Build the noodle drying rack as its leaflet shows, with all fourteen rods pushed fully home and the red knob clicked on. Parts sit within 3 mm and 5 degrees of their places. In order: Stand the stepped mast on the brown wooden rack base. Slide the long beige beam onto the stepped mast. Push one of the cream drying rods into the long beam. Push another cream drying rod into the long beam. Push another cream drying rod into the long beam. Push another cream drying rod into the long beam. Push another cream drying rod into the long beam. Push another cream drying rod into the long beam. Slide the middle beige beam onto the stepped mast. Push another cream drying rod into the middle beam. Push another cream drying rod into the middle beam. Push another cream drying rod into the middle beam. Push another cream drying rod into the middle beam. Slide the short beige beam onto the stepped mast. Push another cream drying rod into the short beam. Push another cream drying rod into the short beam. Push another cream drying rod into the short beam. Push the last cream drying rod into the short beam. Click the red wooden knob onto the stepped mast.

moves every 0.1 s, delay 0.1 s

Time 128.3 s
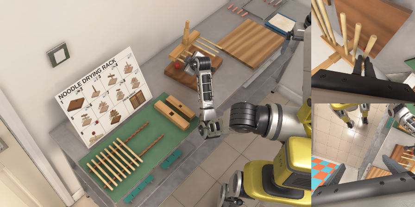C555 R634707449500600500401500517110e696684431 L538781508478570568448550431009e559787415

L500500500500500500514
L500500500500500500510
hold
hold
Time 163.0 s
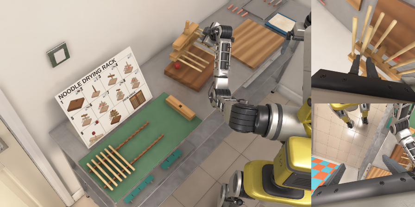C555 R634707449500600500401500517110e696684431 L558761535473570567452550428019e570767443

L470509456496502503500
L468512455496501503500
L468512455496501503500
L468511455496502503503e476516470
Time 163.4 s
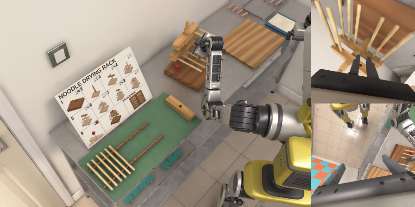C555 R634707449500600500401500517110e696684431 L543765514472572563447544427019e560778430

L469512455495502503500
L470514455495501503495
L470513455496501503500
L470512454496501503500
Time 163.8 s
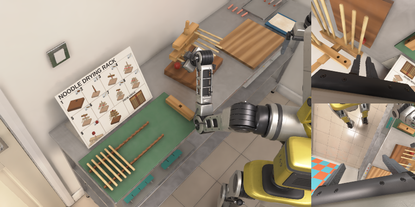C555 R634707449500600500401500517110e696684431 L532769497470574560444538426017e554783419

L470511454495501503500
L470511455495502503500
L469511456496502503500
L469512455496501503500
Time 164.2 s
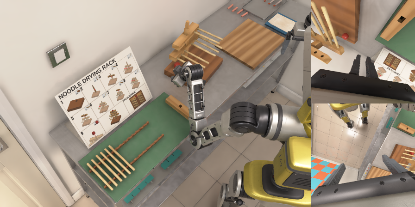C555 R634707449500600500401500517110e696684431 L517775475469576556440530426017e547788399

L470513455496501503500
L471513455496501502500
L471514454496501502500
L471514454496501503500
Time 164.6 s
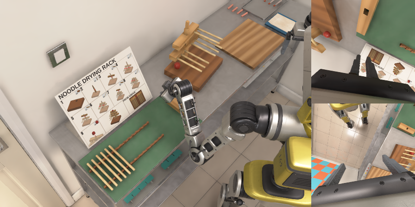C555 R634707449500600500401500517110e696684431 L506779458467578553438525426017e547789387

L470513454496501503500
L469512455496501503500
L469511455496502503500
L469511455495502503500
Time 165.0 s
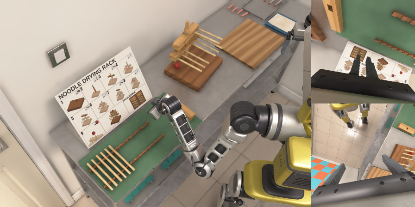C555 R634707449500600500401500517110e696684431 L493785439465579550435518426017e549788372

L469511455496501503500
L470511456496501503500
L470511456496501503500
L469511456496501503500
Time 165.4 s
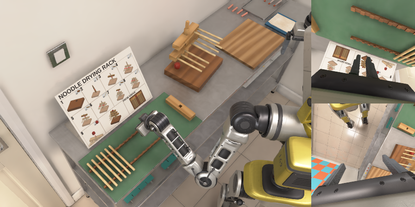C555 R634707449500600500401500517110e696684431 L480789420463581546433511427017e549785360

L469512455496501503500
L470512455496501503500
L471513456496501503500
L474514461497501503500
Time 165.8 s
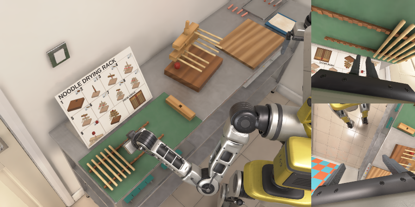C555 R634707449500600500401500517110e696684431 L465795398460582542431503428017e548780350

L482517475498501502500
L490517488
L497511496499500501500
hold
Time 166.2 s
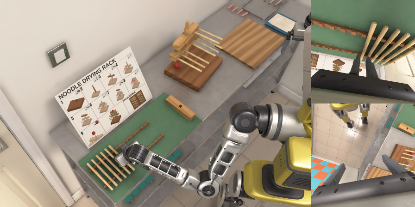C555 R634707449500600500401500517110e696684431 L460801391459582541430501429017e548779348

hold
L500500501
hold
hold
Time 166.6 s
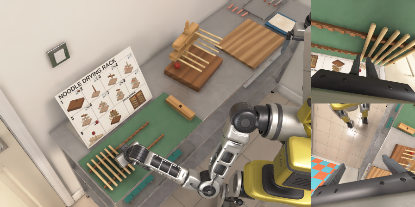C555 R634707449500600500401500517110e696684431 L460802391459582540430500429017e548779349

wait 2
L500509501
L500519500500500499500
L500522500
L500517500
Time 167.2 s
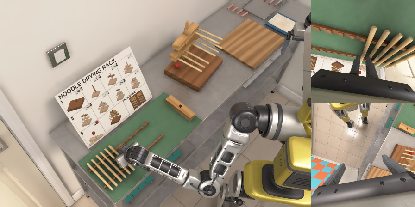C555 R634707449500600500401500517110e696684431 L460805391459582540430500429017e549780349

L500509500
L500503500
hold
L500500501500500500483
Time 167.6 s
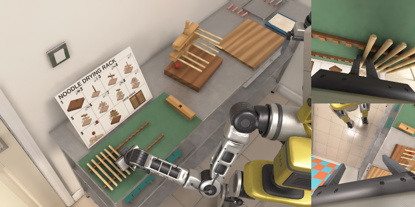C555 R634707449500600500401500517110e696684431 L460810391459582540430500429017e550781350

hold
hold
hold
L500498500
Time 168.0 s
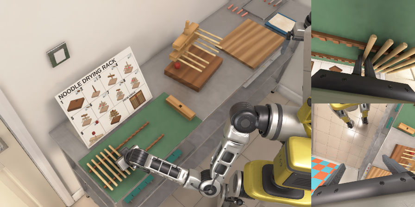C555 R634707449500600500401500517110e696684431 L460810391459582540430500429009e550781350

L502488501
L505478504500500499500
L514473517501499495500
L525473530501498491500e492501508
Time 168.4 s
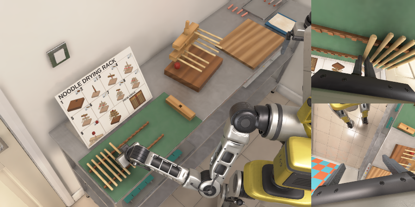C555 R634707449500600500401500517110e696684431 L463802395461583541431503428009e549780349

L532475538501498489500
L535477540502498489500
L535479539503498488500
L535479540503499488500e484499512
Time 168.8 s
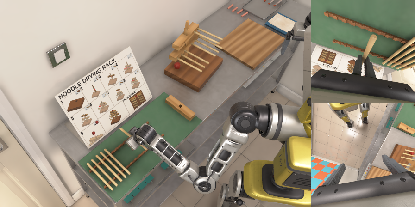C555 R634707449500600500401500517110e696684431 L475793409471587541434513426009e546781353

L534480540503499488500e479490501
L535480540503499489500e475483494
L535480540504498490500e473479494
L536480541504498490500e475483503
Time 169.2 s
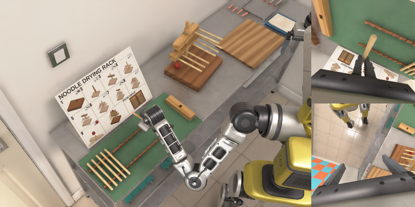C555 R634707449500600500401500517110e696684431 L492783428486588545440528425009e535775354

L536481543505498491500e479491515
L536482544507498492500e480492517
L537483545508499492500e482494519
L537484544508499493500
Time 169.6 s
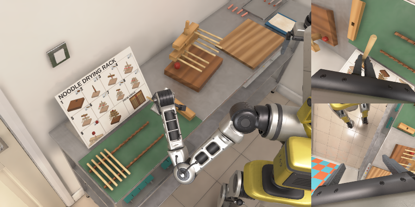C555 R634707449500600500401500517110e696684431 L505777444494586550445539426009e528772359

L536485545509498495500
L536487545509497496500
L536489544510497497500
L536491544512497498500
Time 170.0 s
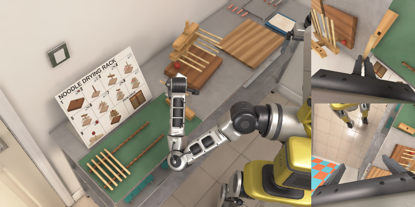C555 R634707449500600500401500517110e696684431 L521771463498580560451552430009e523772371

L535493545513497499500e506510531
L535493546513497499500
L535493545513497499500
L534493545513497499500
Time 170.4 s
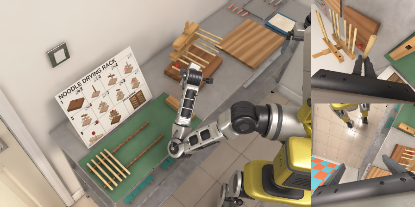C555 R634707449500600500401500517110e696684431 L536768482496568573455564438009e524774385

L534493546514497498500
L533494547515497497500
L531495545515497494500
L526497541515498491500
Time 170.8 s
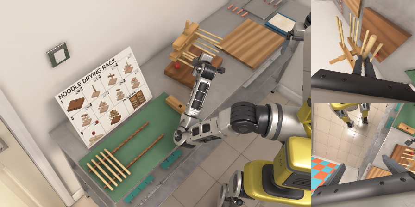C555 R634707449500600500401500517110e696684431 L552765503495550586463579452009e534780402

L511499533511499493500
L496501524506499496500
L492501514
L495501506
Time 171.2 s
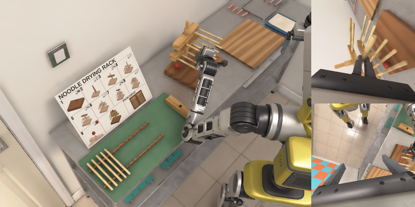C555 R634707449500600500401500517110e696684431 L554764514497541591469586460009e539782406

hold
hold
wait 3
L500501499
hold
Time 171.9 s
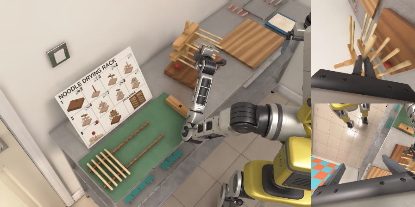C555 R634707449500600500401500517110e696684431 L553765514497541591469586460009e539782406

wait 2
L499499501
L497499502501500499500
L495499502
L495499502500501499500
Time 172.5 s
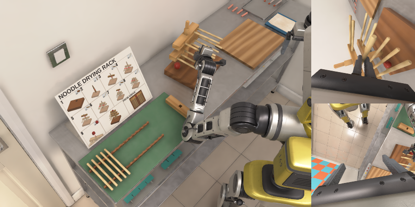C555 R634707449500600500401500517110e696684431 L553764515497541591470587460009e539782406

L495499503
L496500503
L496500503
L496500503
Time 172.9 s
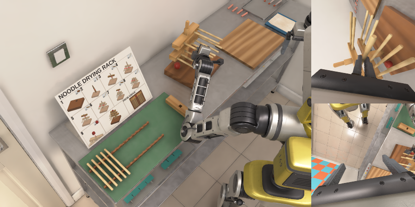C555 R634707449500600500401500517110e696684431 L551764516498541591470587461009e538781407

L495500503500501500500e493495501
L495499503
L495499503
L495499503
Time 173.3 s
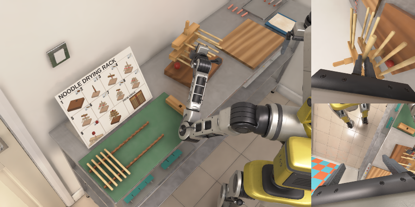C555 R634707449500600500401500517110e696684431 L549764517499541591470587461009e536780407

L495499503
L495500502
L496500502500501500500
L495500503
